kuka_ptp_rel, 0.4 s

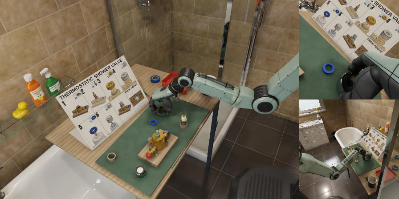R joints -7 20 88 -5 -72 7, 712 82 859, 0 0 -100, 100 -1 0, 49, tips 20 20 149, 31 88 150, 8 88 150, -13 51 67. Torso joints 669. Camera 342 872 1691, 36 -67 -65, -91 -41 -9

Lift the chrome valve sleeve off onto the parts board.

PTP_REL {A1 0.03, A2 -0.09, A3 -0.26, A4 0.01, A5 0.34, A6 0.00}
GRIP(34.3)
